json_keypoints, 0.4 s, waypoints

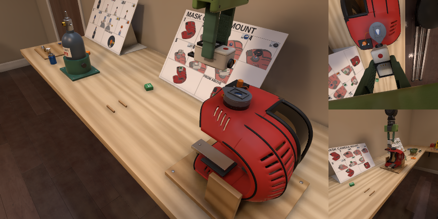R 800 -143 297, -1 1 -100, -94 34 1, 35. Camera 382 -217 462, 74 32 -59, 40 -92 1
{"arm": {"points": [800.7, -143.9, 416.8, 825.7, -152.4, 296.5, 773.6, -133.7, 297.1]}}

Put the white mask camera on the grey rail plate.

{"arm": {"points": [780.0, -198.0, 397.0, 800.0, -206.3, 276.8, 758.5, -187.4, 277.2]}}
